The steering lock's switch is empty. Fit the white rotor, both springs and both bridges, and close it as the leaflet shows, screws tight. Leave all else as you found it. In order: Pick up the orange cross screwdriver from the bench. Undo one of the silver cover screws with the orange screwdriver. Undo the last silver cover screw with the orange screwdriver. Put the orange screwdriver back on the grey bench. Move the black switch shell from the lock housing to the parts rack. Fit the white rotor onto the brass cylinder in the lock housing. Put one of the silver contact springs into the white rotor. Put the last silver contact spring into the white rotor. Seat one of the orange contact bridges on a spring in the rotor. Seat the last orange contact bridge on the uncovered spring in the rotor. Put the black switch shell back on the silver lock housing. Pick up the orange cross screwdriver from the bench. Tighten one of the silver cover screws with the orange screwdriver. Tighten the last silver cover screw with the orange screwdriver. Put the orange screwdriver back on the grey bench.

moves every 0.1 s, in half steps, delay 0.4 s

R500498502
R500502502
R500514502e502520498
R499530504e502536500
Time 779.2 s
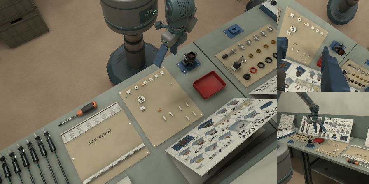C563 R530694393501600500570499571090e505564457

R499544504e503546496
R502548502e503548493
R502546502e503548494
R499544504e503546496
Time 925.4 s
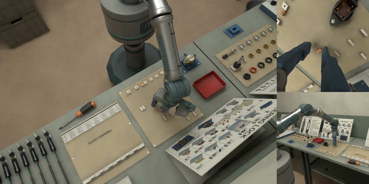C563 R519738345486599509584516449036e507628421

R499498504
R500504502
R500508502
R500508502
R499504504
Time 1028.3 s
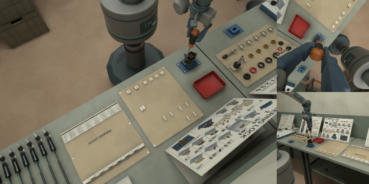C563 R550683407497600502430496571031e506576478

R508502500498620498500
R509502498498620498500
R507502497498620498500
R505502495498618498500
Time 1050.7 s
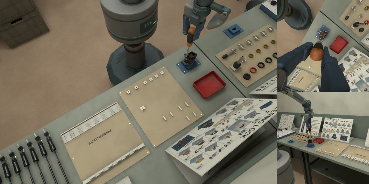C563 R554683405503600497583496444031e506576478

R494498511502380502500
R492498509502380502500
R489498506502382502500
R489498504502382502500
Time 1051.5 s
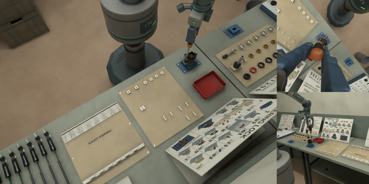C563 R552683408501600503537497593031e506576478

R493498497500390502500
R494500497500430502500
R498502500500482502500
R501504504498546500500
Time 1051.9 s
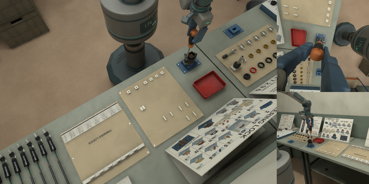C563 R550683408497600503451496587031e506576477

R504502509496596499500
R506500509496616499500
R507500507498620498500
R507500503498620498500
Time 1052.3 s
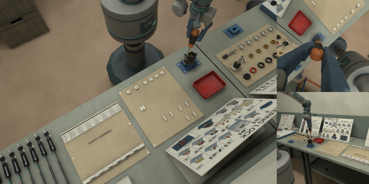C563 R549683407496600501414496551031e506576477

R510500502498618498500
R510500500498618500500
R508500500498620500500
R507500497498620498500
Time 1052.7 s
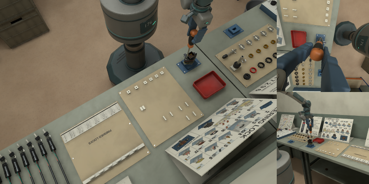C563 R551683408498600503476497597031e506576478

R505498495496618497500
R503498493498618498500
R502498492498618500500
R500500492498620500500
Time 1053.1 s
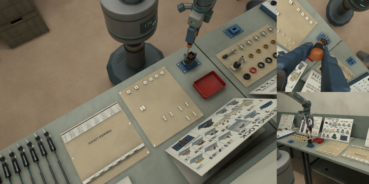C563 R553683408501600503561497579031e506576477

R497500493496620499500
R495498493496618497500
R493498495498618498500
R491500496498620500500
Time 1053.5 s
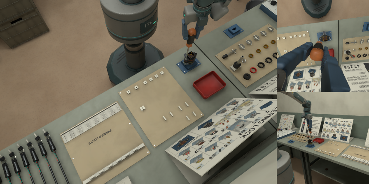C563 R554683406503600500600497503031e506576477

R490500498498620500500
R490500500498618500500
R487500502498618500500
R489500504498618500500
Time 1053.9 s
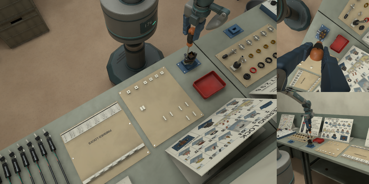C563 R553683404503600496564496424031e506576478

R491500506498610500500
R493500505498570500500
hold
R500500502500504500500
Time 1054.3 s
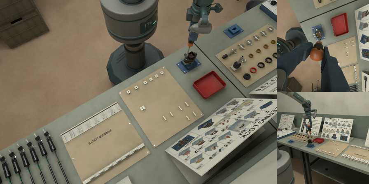C563 R551683403499600495481495402031e506576478

hold
hold
hold
hold
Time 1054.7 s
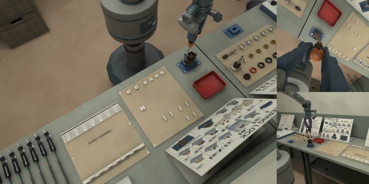C563 R550683404497600496434495425031e506576477

hold
R500496502
R500494502500490500500
R502494500500450500500
R506494499500404502500
R508496500500384502500
R510498502502382502500
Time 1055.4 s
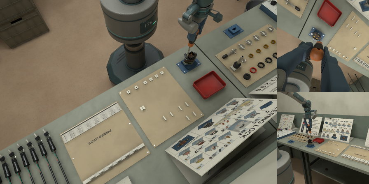C563 R550683404497600497433495426031e506576477

R509498504502382500500
R507498505502380500500
R507496507502380502500
R506496509502382502500
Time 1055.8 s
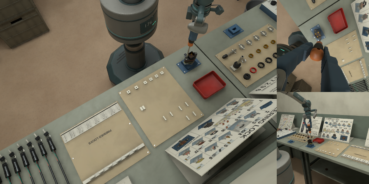C563 R551683403499600495486495401031e506576478

R504498511502382502500
R502498513504380503500
R497498514504380503500
R495498513502382502500
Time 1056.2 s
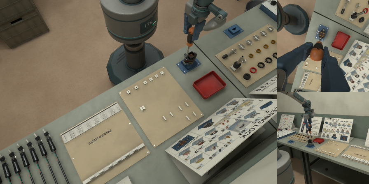C563 R553683404502600496568496427031e506576478

R494498511502382502500
R494498511504382503500
R492498509504380503500
R489498506502380502500
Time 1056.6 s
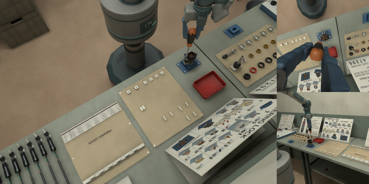C563 R554683406503600500600497508031e506576478

R487498504502382502500
R487498502502382502500
R490498500502380502500
R490498498502380502500
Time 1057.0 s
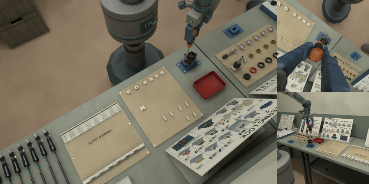C563 R553683408501600503556497583031e506576478

R491498496502382502500
R491498494500390502500
R494500497500432502500
R498502502498484502500
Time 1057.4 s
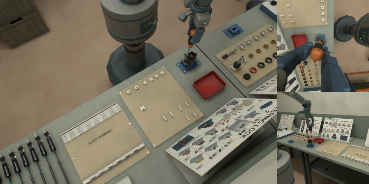C563 R551683408498600504471496596031e506576477

R503502507498546500500
R504500509496594499500
R507500507496614499500
R509500506498618498500
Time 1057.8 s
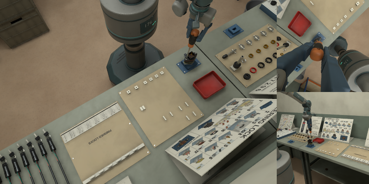C563 R549683407496600502414496551031e506576477

R509498504498620498500
R507498503496620497500
R508498502496618497500
R509498498498618500500
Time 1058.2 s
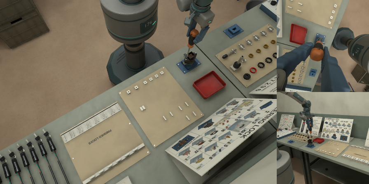C563 R550683408497600502455497589031e506576478

R507498493498620500500
R505498493496620499500
R503498494496618497500
R501498494496618497500
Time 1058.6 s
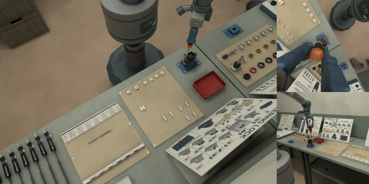C563 R552683408501600503541497591031e506576478

R500498492498618500500
R498500491498618500500
R495500493496620499500
R493498495496620499500
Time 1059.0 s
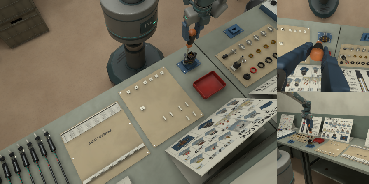C563 R554683407503600501597497524031e506576477

R491498496498618500500
R489500496498618498500
R488500500496620499500
R489500502498620500500
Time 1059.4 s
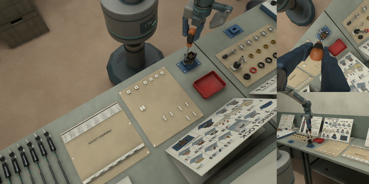C563 R554684404502600497580496440031e506576477

R491500504498618500500
R491500506498610500500
R493500505498570500500
hold
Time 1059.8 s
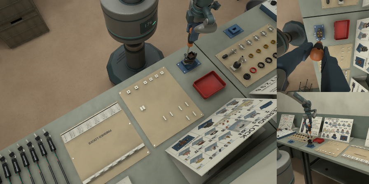C563 R552683403500600495503495400031e506576478

hold
hold
R500500502498500500500
hold
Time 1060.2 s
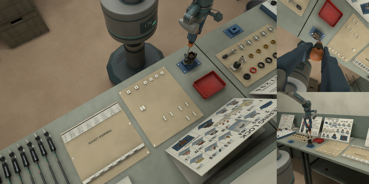C563 R550683404497600496435495425031e506576477

hold
hold
hold
hold
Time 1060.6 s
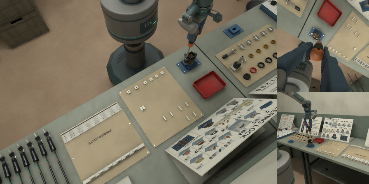C563 R550683404497600496433495426031e506576477

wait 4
R500496502
R502494502500490500500
R504494501500450502500
R506494499500406502500
R508496500502384502500
R508496502502382502500
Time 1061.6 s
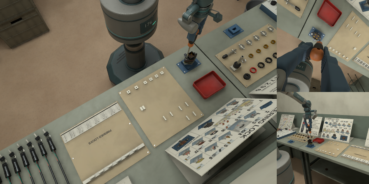C563 R550683404497600496434495425031e506576477

R509498504502382500500
R509498506502380500500
R507498507502380502500
R504498509502382502500
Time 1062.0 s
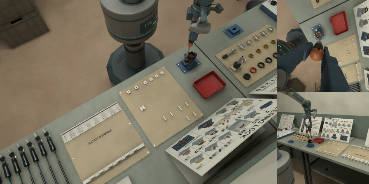C563 R552683403499600495497495400031e506576478

R504498513504382503500
R502498513504380503500
R500498512502380502500
R496498511502382502500
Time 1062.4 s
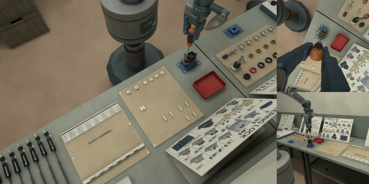C563 R554683404502600496576496435031e506576478

R494496511502382502500
R492496511502380502500
R490498508504380503500
R488498508504382503500
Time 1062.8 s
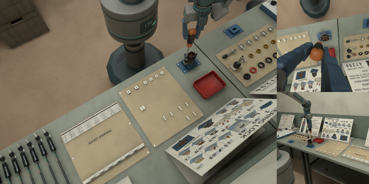C563 R554683407503600500598497519031e506576478

R489498506502382502500
R489498504502382502500
R488498500501380504500
R491498496502380502500
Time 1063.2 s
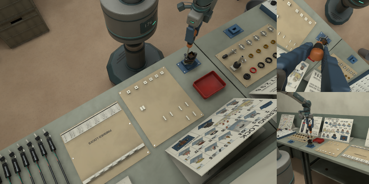C563 R553683408501600503547497588031e506576478

R491498496502382502500
R491496494500390502500
R494496497500430502500
hold
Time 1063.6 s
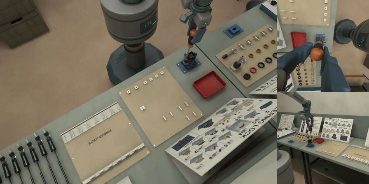C563 R550683408498600503460496592031e506576477

R500498502500496500500
hold
hold
hold
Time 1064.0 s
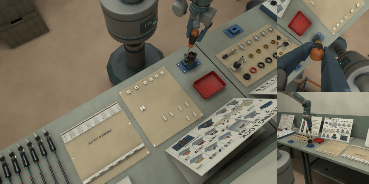C563 R549683407496600501413495550031e506576477

hold
R500502502
R499504504500506500500
R501504506498546500500
R504502509496590499500
R507502507498610500500
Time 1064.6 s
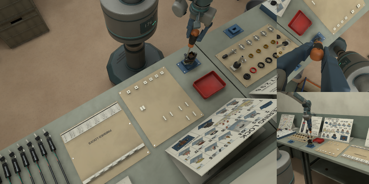C563 R549683407496600501413496549031e506576477

R507502505498614498500
R507502503498614498500
R507500503498614500500
R510500502498614500500
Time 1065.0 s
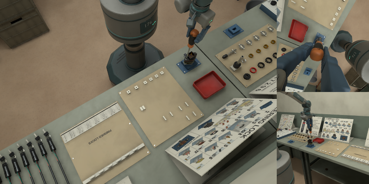C563 R550684408497600502443496582031e506576477

R508500500498614500500
R507500497496614499500
R505500495496614499500
R505500495498614498500
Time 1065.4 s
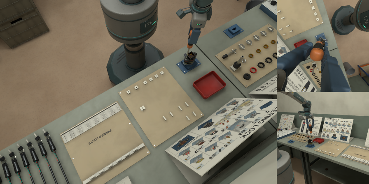C563 R552684408500600504523496597031e506576477

R503500494498610498500
R501500494498592500500
R501500496498570500500
R498500498498560500500
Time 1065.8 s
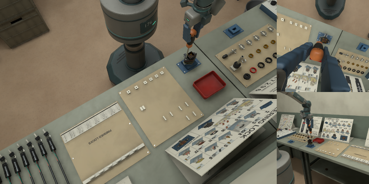C563 R554684407503600501588497547031e506576477

R498500498498556500500
R498500498498542500500
R498500500498528500500
R498500500498522500500
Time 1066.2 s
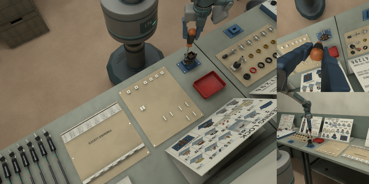C563 R554684406503600499599497485031e506576477

R498500500498520500500
R498500500498520500500
R498500500498520500500
R500498502500494500500
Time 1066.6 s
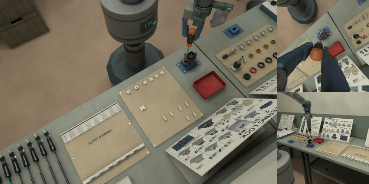C563 R554684405503600498591497459031e506576477

hold
hold
hold
hold
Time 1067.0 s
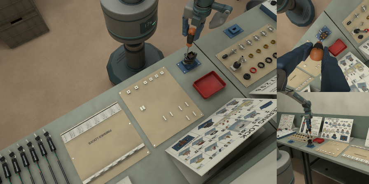C563 R554684405503600498586497449031e506576477

R498500502
R496502501500502500500
R496502501500508500500
R498502502500514500500
R498502502500518500500
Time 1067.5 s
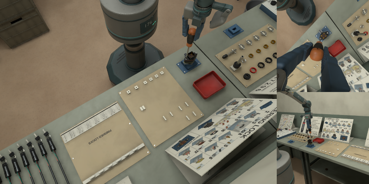C563 R554684405503600498588496453031e506576477

R498502502500518500500
R498502500500520500500
R498502500500522500500
R498502500500522500500
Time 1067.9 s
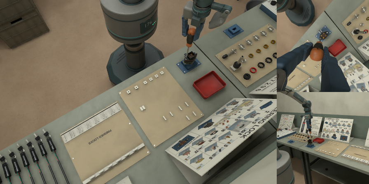C563 R554684405503600498586496449031e506576477

R498502502498522500500
R498502502498522500500
R498502502500522500500
R498502500500522500500
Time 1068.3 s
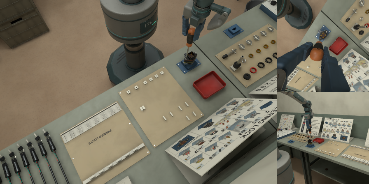C563 R554684404503600498578496438031e506576477

R498502500500522500500
R498502502498522500500
R498502502498522500500
R498502500498522500500
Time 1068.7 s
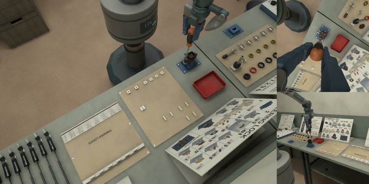C563 R553684404503600497569496428031e506576477

R498502500500522500500
R496502499500522500500
R496502501498522500500
R498502502498522502500
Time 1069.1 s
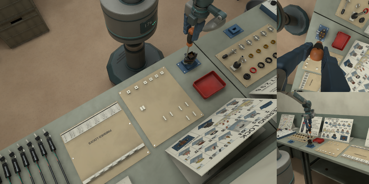C563 R553684404503600497558496419031e506576477

R498502502498522502500
hold
R498502500500508500500
hold
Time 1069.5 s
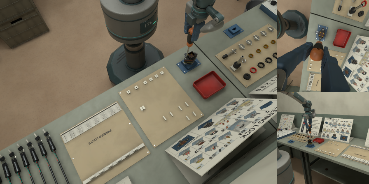C563 R553684404502600497547496412031e506576477

R498502502
R497500504
R497490504498502500500
R499480504498492500500
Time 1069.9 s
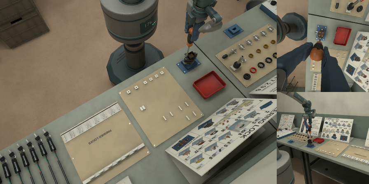C563 R553684404502600497540496408031e506576477

R503472507500452502500
R506470513502410502500
R511480518502390502500
R513492519502386500500
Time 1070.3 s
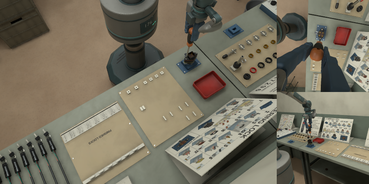C563 R553683404502600497540496408031e506576477

R512496521502386500500
R510496522502386500500
R508496524502384500500
R508496524502384500500
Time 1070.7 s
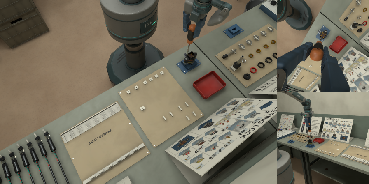C563 R554679406503600498583496444031e505575480

R506498522502386500500
R504498521502386500500
R503498519502386500500
R501496516502386502500
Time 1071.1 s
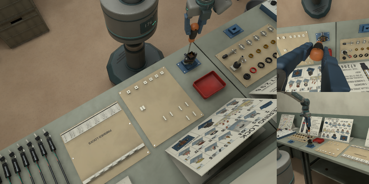C563 R556679410504600501596496526031e505575481

R502496513502386502500
R502496513502384500500
R500498510502384500500
R498498510500386500500
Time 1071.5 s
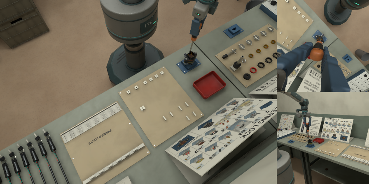C563 R558679414502600504543496590031e506575482

R498498510500386500500
R500498508500384500500
R503498507500384502500
R505498507500386502500
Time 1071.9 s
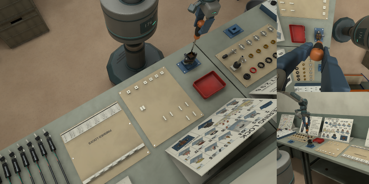C563 R558679416498600504459495591031e506575482

R507498507502386500500
R507498505502394500500
R506498503500434500500
R502498502500476498500
